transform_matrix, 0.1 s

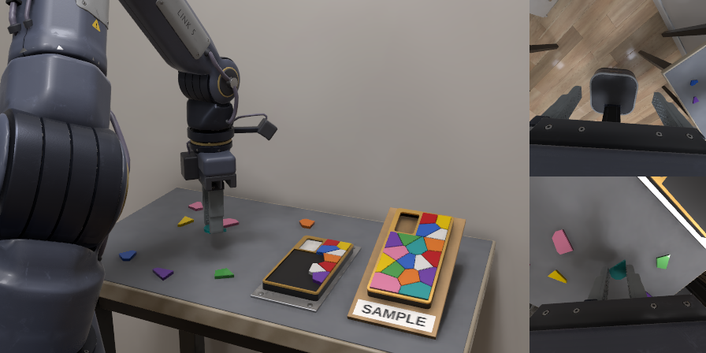R 370 -440 51, 0 0 -100, -100 5 0, 26. L 446 -7 251, 0 0 -100, 0 -100 0, 110. Base. Camera -484 -191 437, 88 -35 -33, -37 -93 0
right matrix: -0.054 -0.999 0.005 0.370 -0.999 0.054 0.002 -0.440 -0.002 -0.005 -1.000 0.051; gripper: 0.026
left matrix: 1.000 0.000 -0.002 0.446 0.000 -1.000 0.001 -0.007 -0.002 -0.001 -1.000 0.251; gripper: 0.110
base: 0.000 0.000 0.000

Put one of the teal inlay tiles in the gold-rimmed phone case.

right matrix: 0.379 -0.926 0.000 0.328 -0.926 -0.379 0.002 -0.483 -0.002 -0.001 -1.000 0.056; gripper: 0.019
left matrix: 1.000 0.000 -0.001 0.446 0.000 -1.000 0.001 -0.007 -0.001 -0.001 -1.000 0.251
